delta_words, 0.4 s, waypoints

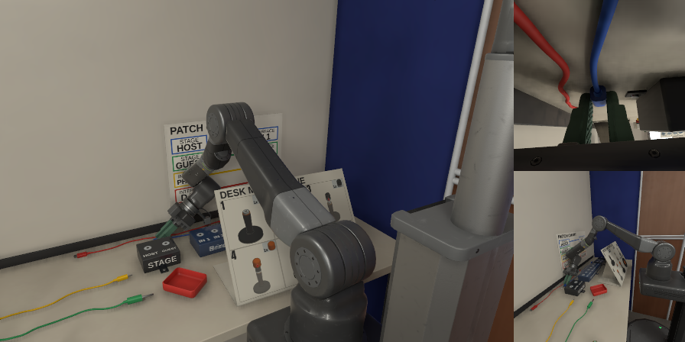R -320 613 1026, -68 62 -40, 50 0 -86, 14. Base. Camera 631, 0 34 94, 100 -1 0

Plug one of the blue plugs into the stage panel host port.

R left 1 up 7 near 1 tipaway 1 close 14 B500500500
